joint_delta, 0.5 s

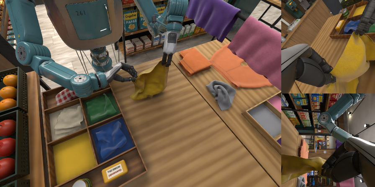R joints 59 13 -52 64 122 -63 -130, 538 74 923, 34 78 -52, -69 59 42, 0, tips 12 42 123, 17 52 124, 3 52 124. L joints 42 22 -6 110 40 -99 -7, 540 232 956, 4 -2 -100, -87 49 -4, 0, tips 13 -40 125, 22 -47 125, 4 -50 125. Torso joints 276. Base. Camera 884 -71 1379, -47 26 -85, 42 91 4

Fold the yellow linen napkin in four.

R482529480580501543532501t507522490i502486493m501492496 L484516513555515471531500t505472487i498516493m501510495 B500500500
